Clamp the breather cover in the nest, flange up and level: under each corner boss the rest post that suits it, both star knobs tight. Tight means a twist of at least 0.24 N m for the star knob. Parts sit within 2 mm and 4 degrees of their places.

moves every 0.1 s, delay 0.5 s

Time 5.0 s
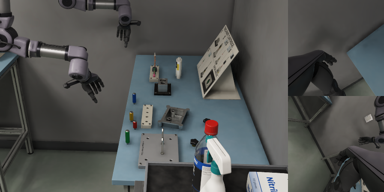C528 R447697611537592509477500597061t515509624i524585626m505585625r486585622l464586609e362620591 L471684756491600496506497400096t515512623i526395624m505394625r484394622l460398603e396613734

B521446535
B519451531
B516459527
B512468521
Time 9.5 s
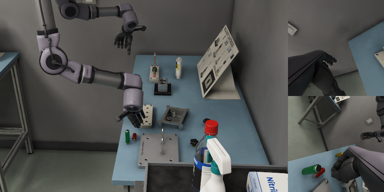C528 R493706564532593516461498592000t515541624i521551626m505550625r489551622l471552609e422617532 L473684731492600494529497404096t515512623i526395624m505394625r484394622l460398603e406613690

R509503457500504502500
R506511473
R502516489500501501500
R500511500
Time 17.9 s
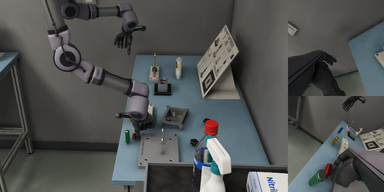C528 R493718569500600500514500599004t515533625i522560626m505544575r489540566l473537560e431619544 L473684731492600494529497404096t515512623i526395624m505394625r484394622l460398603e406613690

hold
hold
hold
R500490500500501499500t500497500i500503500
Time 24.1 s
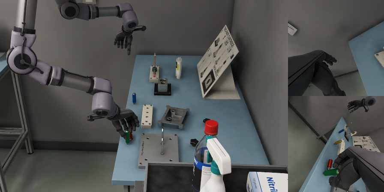C528 R481709559536593492523500597023t515526624i522565625m505565625r487567621l467571610e396615531 L473684731492600494529497404096t515512623i526395624m505394625r484394622l460398603e406613690

Rt500499500i500499500m500497500r500496500l501494500
Rt501507498i500496498m500499499r501494500l501493500
Rt501515495i500494497m500498498r501493500l502492500
Rt502520494i499491497m500497498
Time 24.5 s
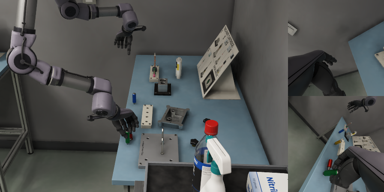C528 R481709559536593492523500597014t515530625i522559626m505558625r488561621l468565610e396615531 L473684731492600494529497404096t515512623i526395624m505394625r484394622l460398603e406613690

Rt502517495i499491497m500496498
R500498500i499489496m500494497
R500491500m500493497l500499500
R501481499500501500500
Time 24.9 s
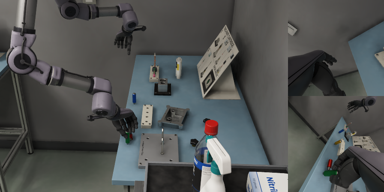C528 R481709559536593492522500597011t515531624i521558625m505557625r489555622l470556609e396615531 L473684731492600494529497404096t515512623i526395624m505394625r484394622l460398603e406613690

R508471494501502501500
R516465488501502501500
R527469480501502501500
R533477475501503501500
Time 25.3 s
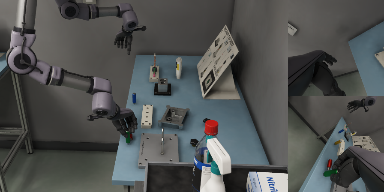C528 R481707559536593492522500597010t515533624i521558626m505558625r489552621l471553609e395615530 L473684731492600494529497404096t515512623i526395624m505394625r484394622l460398603e406613690

R539480472501504500500
R539482472502504501500
R539483472502503501500
R538483471501503501500
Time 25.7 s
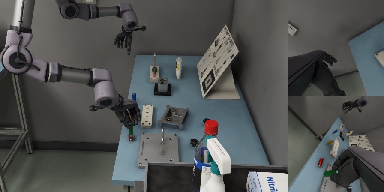C528 R487694554534594492525499597010t515533624i521558626m505558625r489552621l471553609e397611521 L473684731492600494529497404096t515512623i526395624m505394625r484394622l460398603e406613690

R538486471501504501500
R538492472501504501500
R533509476501504501500
R524527482501503500500
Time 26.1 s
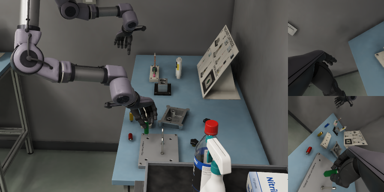C528 R505686542533594493531497595010t515533624i521558626m505558625r489552621l471553609e411607510 L473684731492600494529497404096t515512623i526395624m505394625r484394622l460398603e406613690

R512538491501502500500
R505541497500502500500
R500533501
R499522501500501500500
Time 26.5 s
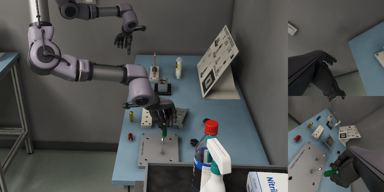C528 R522686528530595493537495593010t515533624i521558626m505558625r489552621l471553609e426605508 L473684731492600494529497404096t515512623i526395624m505394625r484394622l460398603e406613690

R500510500
R500503500
hold
hold
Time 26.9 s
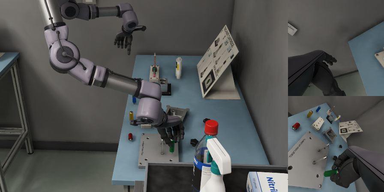C528 R524700527530595493539495592010t515533624i521558626m505558625r489552621l471553609e438608519 L473684731492600494529497404096t515512623i526395624m505394625r484394622l460398603e406613690

hold
R500501500499500501500
R500503500497500501500
R500503501497500500500
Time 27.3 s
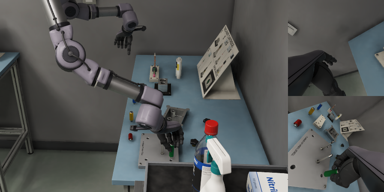C528 R524703527530595493539494592010t515533624i521558626m505558625r489552621l471553609e440608521 L473684731492600494529497404096t515512623i526395624m505394625r484394622l460398603e406613690

R499503500497500499500
R499504500
R500505501499500500500
R501506501
R500506500
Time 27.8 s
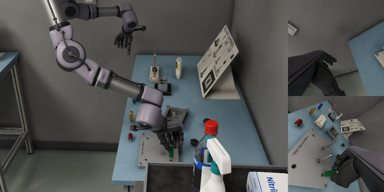C528 R524703527529595490539497592010t515533624i521558626m505558625r489552621l471553609e440609522 L473684731492600494529497404096t515512623i526395624m505394625r484394622l460398603e406613690

R499506500
R500505499
R500505500
hold
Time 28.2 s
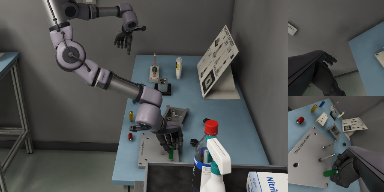C528 R524706527530595488539499592010t515533624i521558626m505558625r489552621l471553609e441609523 L473684731492600494529497404096t515512623i526395624m505394625r484394622l460398603e406613690

R500500500
R499500500
hold
hold
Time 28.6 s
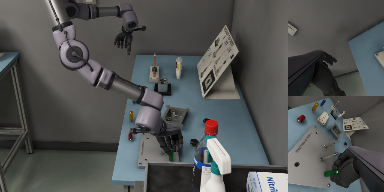C528 R524708527530595488539499592010t515533624i521558625m505558625r489552621l471553609e443609525 L473684731492600494529497404096t515512623i526395624m505394625r484394622l460398603e406613690

hold
hold
Rt502514495
Rt501507498i500495499m500497499
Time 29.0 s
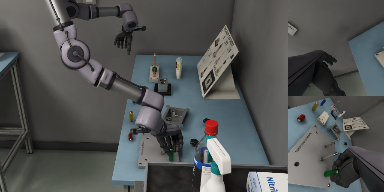C528 R524708527530595488539499592010t515533624i521558625m505558625r489552621l471553609e443609525 L473684731492600494529497404096t515512623i526395624m505394625r484394622l460398603e406613690

Rt500499500i500501500m500500501
Rm500501500r500501500l500501500
hold
Rt500499500i500501500m500501499r500502500l500502500
Ri500502500m500502500r500502500l500502500
Rt500495500i501506500m500506500r499506500l499506500
Rt500492500i501509500m500509500r499512500l498511500
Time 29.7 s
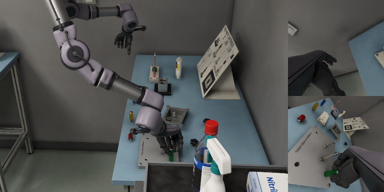C528 R524708527530595488539499592013t515531624i522559626m505559626r489552621l471553609e443609525 L473684731492600494529497404096t515512623i526395624m505394625r484394622l460398603e406613690

Rt500490500i501511500m500511500r499516500l497515500
Rt500490500i501511500m500511500l497512501
Rt500492500i501509500m500509500r499512500l498512500
Rt500496500r499508500l498509500
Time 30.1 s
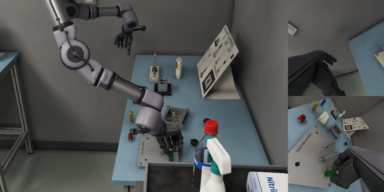C528 R524708527530595488539499592021t515528624i522564626m505564626r488557621l470558609e443609525 L473684731492600494529497404096t515512623i526395624m505394625r484394622l460398603e406613690

hold
hold
hold
hold
